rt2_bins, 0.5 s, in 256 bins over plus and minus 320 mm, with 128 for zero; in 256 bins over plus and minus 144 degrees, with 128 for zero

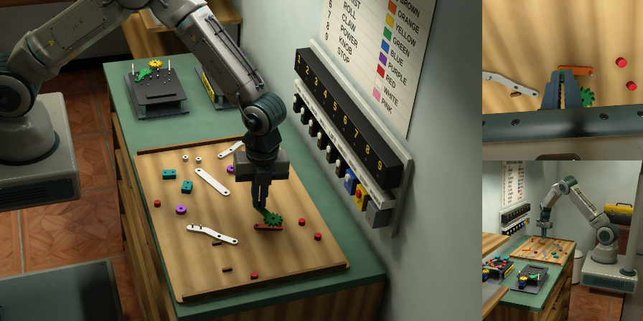R 531 -316 75, 0 -1 -100, 98 -18 1, 5. Base. Camera 127 -1375 1038, 26 76 -60, 95 -30 3

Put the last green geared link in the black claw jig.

0 122 183 135 128 128 95 254 128 128 128
